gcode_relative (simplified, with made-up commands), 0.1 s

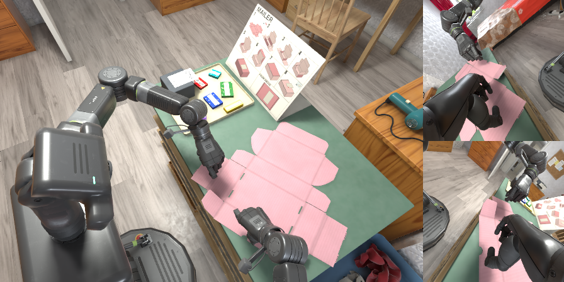R 437 -121 49, 0 7 -100, -1 100 7, 18, tips 16 24 107, 17 71 108, 6 43 74, -9 40 66, -22 39 59. L 437 113 49, 0 -7 -100, 0 100 -7, 18, tips 17 -24 107, 17 -70 108, 6 -44 74, -10 -40 66, -21 -39 59. Base. Camera 241 -258 876, 27 48 -84, 87 -49 0

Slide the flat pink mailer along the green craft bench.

T1 G91 G1 X0.0 Y0.0 Z0.0 A0.0 B0.0 C0.0 S20.5
T1 M100 (thumb) -0.2 0.8 -1.2
T2 G91 G1 X0.0 Y0.0 Z0.0 A0.0 B0.0 C0.0 S20.1
T2 M100 (thumb) -1.0 -0.3 0.0
